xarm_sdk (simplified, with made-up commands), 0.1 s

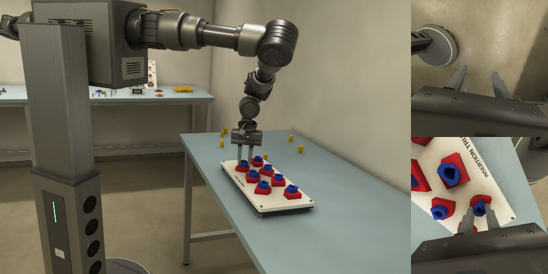R 246 -528 922, 0 0 -100, -32 95 0, 25. L 344 480 1005, 0 0 -100, 84 54 0, 56. Base. Camera -783 -839 1357, 86 40 -31, 43 -90 4
right.set_servo_cartesian([246.4, -528.2, 921.7, -180.0, 0.0, -161.5])
right.set_gripper_position(196)
left.set_servo_cartesian([344.4, 479.5, 1005.1, -180.0, -0.3, 122.6])
left.set_gripper_position(431)
base.move(0.0, 0.0, 0.0)

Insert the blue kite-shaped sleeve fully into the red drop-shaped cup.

right.set_servo_cartesian([246.6, -528.2, 917.2, -180.0, 0.1, -161.5])
right.set_gripper_position(169)
left.set_servo_cartesian([344.4, 479.7, 1005.0, -180.0, -0.3, 122.6])
